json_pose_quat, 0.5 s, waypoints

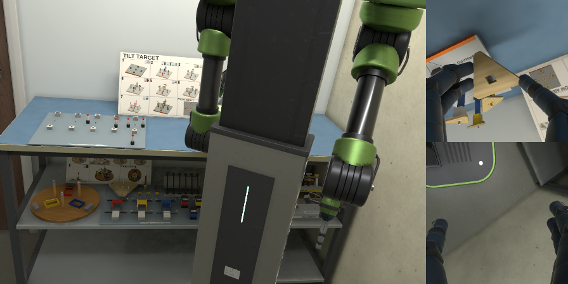R 128 -221 758, 21 0 -98, 98 0 21, 126, tips 0 -75 146, 12 74 147, -12 74 147. L 454 324 976, 40 17 -90, -1 98 18, 55, tips 0 36 145, 12 -36 147, -12 -36 146. Base. Camera -975 -148 1509, 86 28 -42, 36 -93 12
{"right": {"position": [0.128, -0.221, 0.758], "rotation": [0.073, 0.702, 0.704, 0.073], "gripper": 0.126, "thumb": [0.000, -0.075, 0.146], "index": [0.012, 0.074, 0.147], "middle": [-0.012, 0.074, 0.147]}, "left": {"position": [0.454, 0.324, 0.976], "rotation": [0.205, 0.012, 0.974, 0.090], "gripper": 0.055, "thumb": [0.000, 0.036, 0.145], "index": [0.012, -0.036, 0.147], "middle": [-0.012, -0.036, 0.146]}, "base": [0.000, 0.000, 0.000]}

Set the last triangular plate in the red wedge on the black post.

{"right": {"position": [0.129, -0.221, 0.758], "rotation": [0.072, 0.702, 0.704, 0.073]}, "left": {"position": [0.550, 0.206, 0.983], "rotation": [0.264, 0.016, 0.954, 0.144], "gripper": 0.040, "thumb": [0.000, 0.029, 0.145], "index": [0.012, -0.030, 0.146], "middle": [-0.012, -0.030, 0.145]}}
